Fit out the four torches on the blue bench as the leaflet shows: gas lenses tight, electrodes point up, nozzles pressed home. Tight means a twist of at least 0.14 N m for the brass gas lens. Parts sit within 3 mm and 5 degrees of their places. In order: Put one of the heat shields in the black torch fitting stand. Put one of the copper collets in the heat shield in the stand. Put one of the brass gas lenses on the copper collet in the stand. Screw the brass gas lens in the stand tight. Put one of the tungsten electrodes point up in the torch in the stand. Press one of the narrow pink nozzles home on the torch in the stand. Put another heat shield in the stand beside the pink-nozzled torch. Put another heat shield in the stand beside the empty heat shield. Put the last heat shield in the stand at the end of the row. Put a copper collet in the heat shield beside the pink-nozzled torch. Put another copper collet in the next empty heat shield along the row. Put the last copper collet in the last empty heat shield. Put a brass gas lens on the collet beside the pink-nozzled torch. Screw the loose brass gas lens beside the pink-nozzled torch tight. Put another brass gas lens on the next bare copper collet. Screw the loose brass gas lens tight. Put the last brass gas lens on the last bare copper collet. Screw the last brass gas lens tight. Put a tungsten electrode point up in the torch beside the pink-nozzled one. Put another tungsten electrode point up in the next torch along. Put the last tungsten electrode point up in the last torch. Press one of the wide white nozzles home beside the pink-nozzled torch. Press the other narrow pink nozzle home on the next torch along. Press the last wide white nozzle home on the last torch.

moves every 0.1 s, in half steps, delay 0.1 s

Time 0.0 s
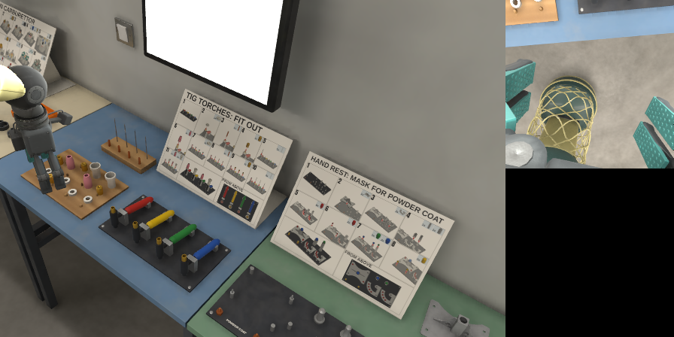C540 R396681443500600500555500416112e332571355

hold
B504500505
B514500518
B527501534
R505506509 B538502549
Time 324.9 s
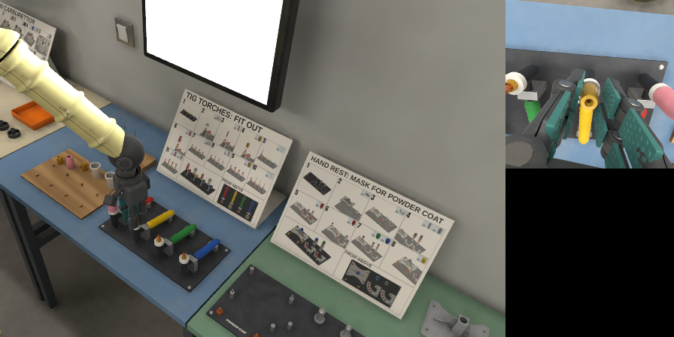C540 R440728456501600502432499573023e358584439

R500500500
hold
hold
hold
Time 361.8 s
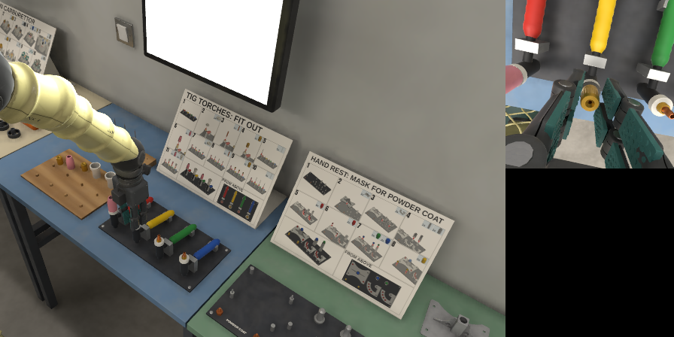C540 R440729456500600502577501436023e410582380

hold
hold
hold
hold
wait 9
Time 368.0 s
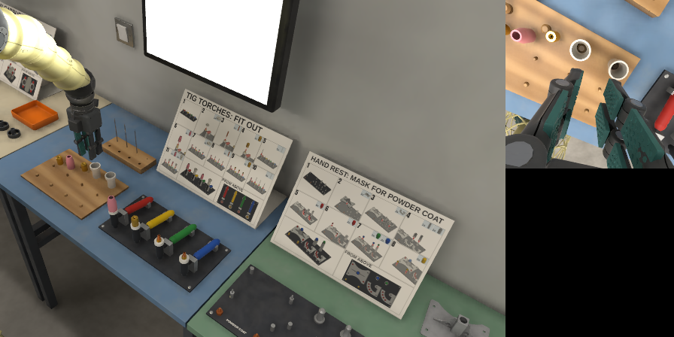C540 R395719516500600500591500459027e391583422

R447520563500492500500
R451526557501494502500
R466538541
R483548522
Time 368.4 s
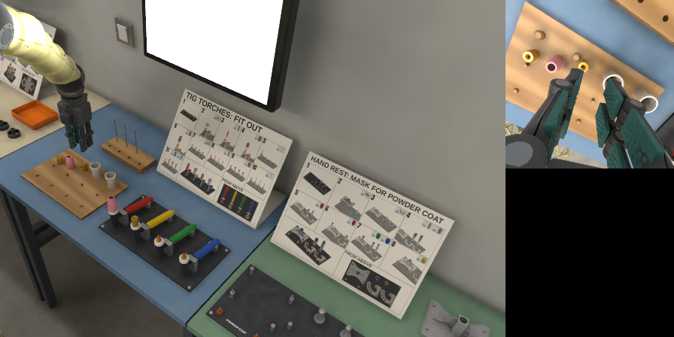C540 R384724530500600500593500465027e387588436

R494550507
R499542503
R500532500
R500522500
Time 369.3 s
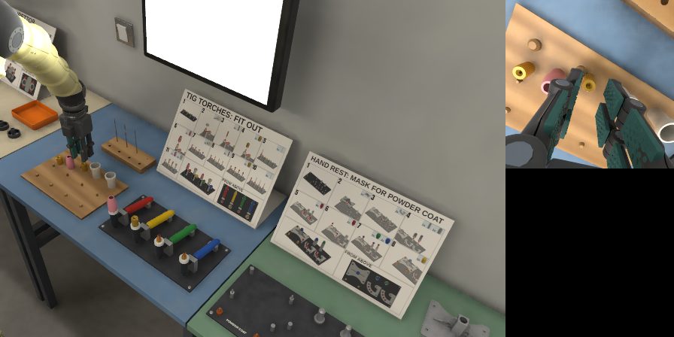C540 R382736531500600501593501464027e386594445

R500508500500498500500
R497518499
R497530499
R497536499e503516518
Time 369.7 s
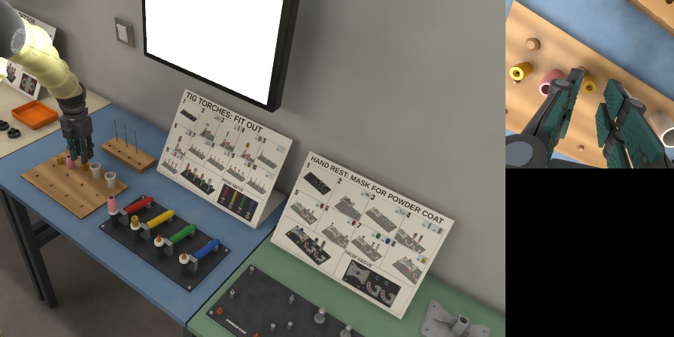C540 R382739531500600500594501465027e386595446

R499534498
R501528497
R500520500
R498514501
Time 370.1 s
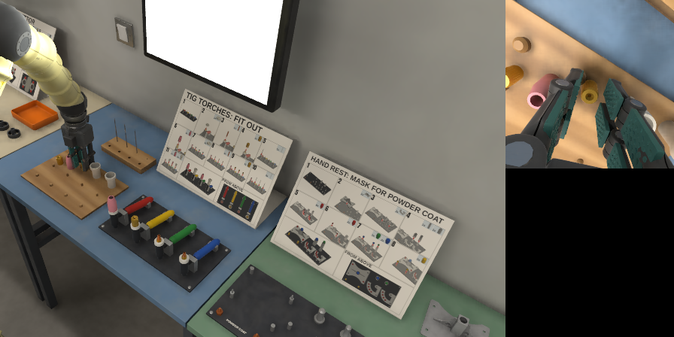C540 R382746531499600500594501465027e387599450

R500508500
hold
hold
R498500501499500498482
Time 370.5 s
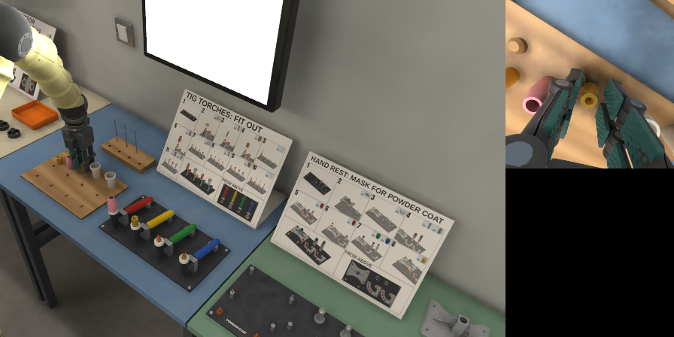C540 R382748531500600501594501465027e387600451

hold
hold
hold
hold
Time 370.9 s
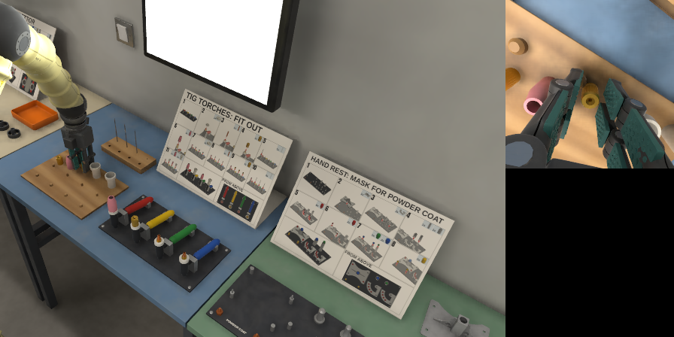C540 R382748531500600500594500465027e386600452

hold
hold
hold
hold
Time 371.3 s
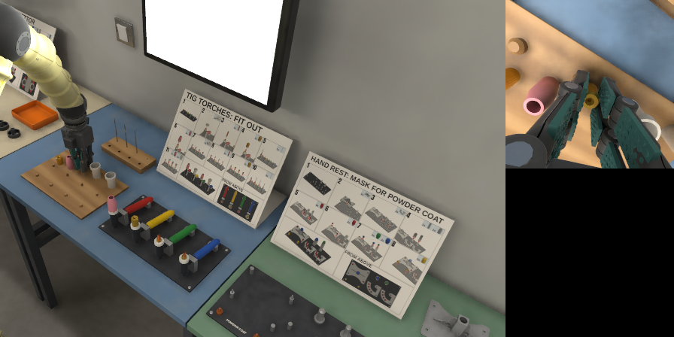C540 R382748531500600500594500465014e386600452

hold
R500486500
R500470500
R499452498
R499438498
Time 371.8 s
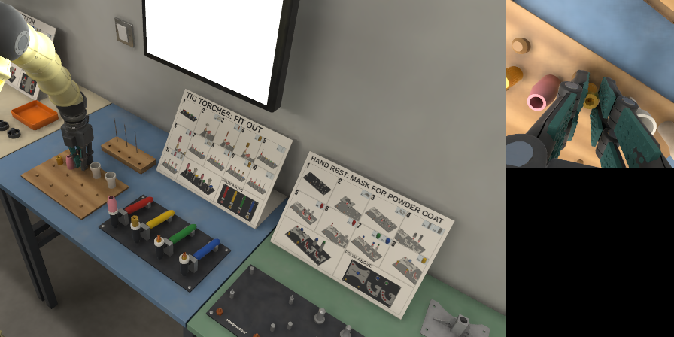C540 R382745531500600500594500465014e386598450

R504424494e510470453
R511416489500502500500
R528428468501506502500
R544448447499508503500
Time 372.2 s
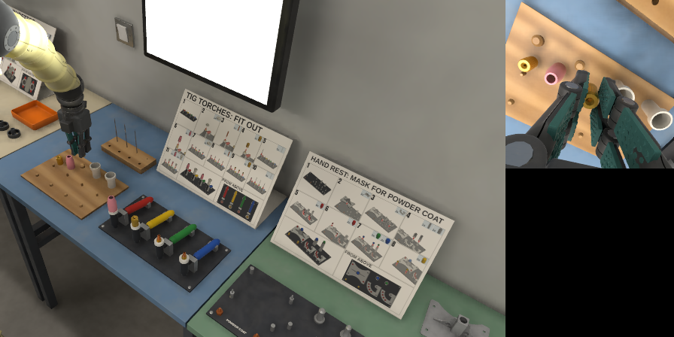C540 R383729530501600501594500465014e386591440

R554462434498508501500
R560468432499508498500
R557470431499508498500
R556470433498508501500
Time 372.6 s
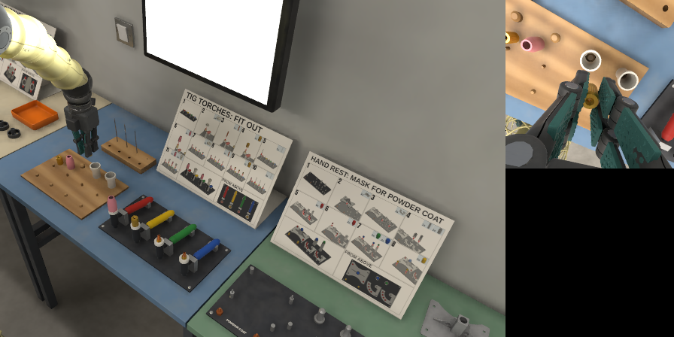C540 R394719517500600501591500459014e391584424

R556472433498508501500e527486430
R558472433497508499500
R559472430499508498500
R556472429500508500500
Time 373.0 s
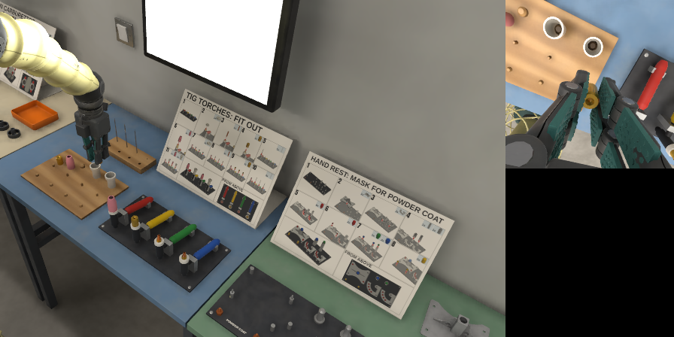C540 R407713502500600501589501454014e396580408

R557478431498508501500
R561486429497508499500e518494435
R561492431497508499500
R563496429499510498500
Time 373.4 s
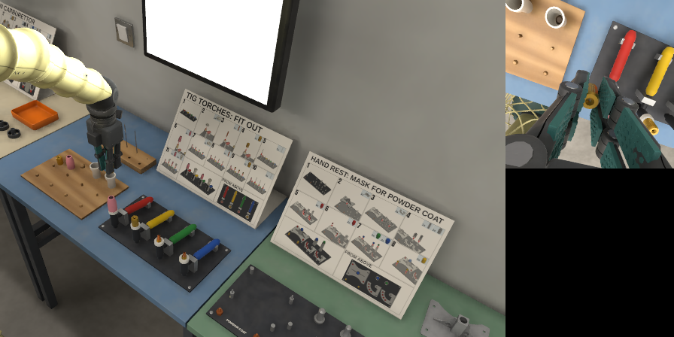C540 R420708486499600501586501448014e400578392

R563500431499510498500
R563500431499508498500e516506442
R563500431
R563500431
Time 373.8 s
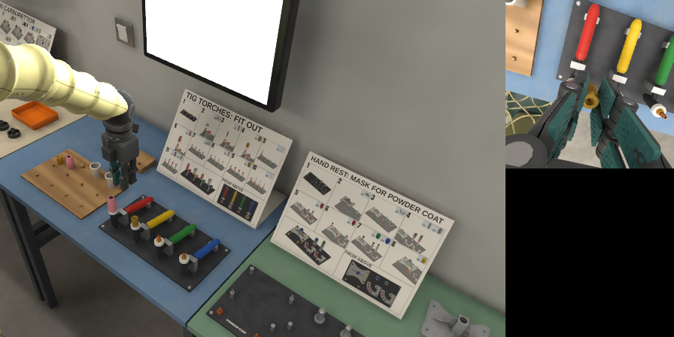C540 R434708471500600501582501443014e404579378

R554498441
R545500450
R542500454497500499500e472484504
R548500447e431464548
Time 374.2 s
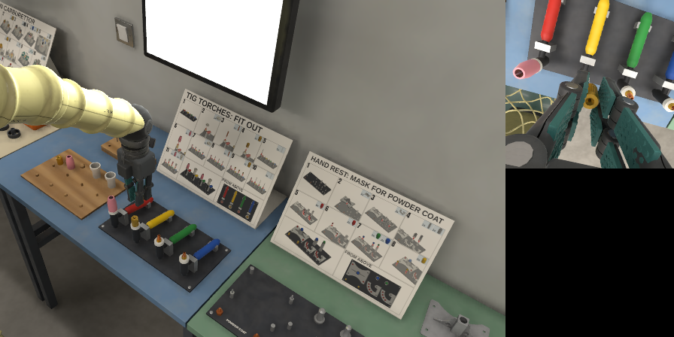C540 R446708457500600501582501442014e408581366

R552502446e434468551
R544518453e477490528
R535536463
R520546479
